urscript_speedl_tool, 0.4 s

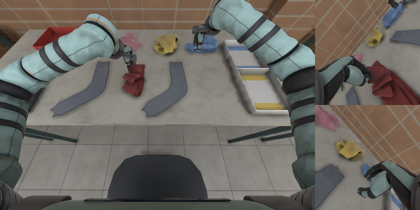R 187 325 477, 0 100 0, 0 0 100, 31, tips 13 18 104, 18 61 105, 3 61 105. L -119 334 364, 0 100 1, -12 1 -99, 0, tips 10 -44 100, 17 -37 102, 2 -43 104. Base. Head 0 49. Camera 445, 0 89 45, 100 0 0

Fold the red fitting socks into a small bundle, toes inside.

speedl(in_tool([0.000, 0.000, 0.000, 0.00, 0.00, 0.00]), a=5) # right
rq_move(158) # right
set_thumb([0.000, 0.000, 0.000]) # right
set_index([0.000, 0.000, 0.000]) # right
set_middle([0.000, 0.000, 0.000]) # right
speedl(in_tool([0.000, 0.088, 0.065, 0.00, 0.00, 0.00]), a=5) # left
rq_move(255) # left
set_thumb([0.000, 0.000, 0.000]) # left
set_index([0.000, 0.000, 0.000]) # left
set_middle([0.000, 0.000, 0.000]) # left
set_base([0.000, 0.000, 0.000])
set_head([0.00, 0.00])
